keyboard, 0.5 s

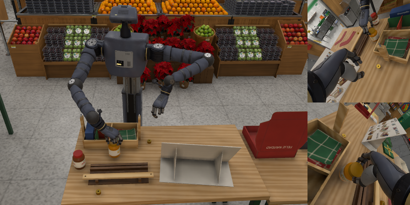R -217 1115 1218, 0 100 0, 100 0 -2, 44, tips 14 17 124, 25 78 125, 6 75 125, -10 40 61, -21 40 55. L 47 1003 1364, 0 100 0, 55 0 83, 26, tips 15 -26 125, 24 -67 126, 6 -67 126, -10 -40 66, -21 -39 60. Base. Camera 1231, 1 56 83, 100 -2 0

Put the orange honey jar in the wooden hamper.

R> a1 r28 x14 thumb -2 -24 11 index 1 15 4 middle 1 12 5 ring 0 1 -2 little -1 0 -3 L> x1
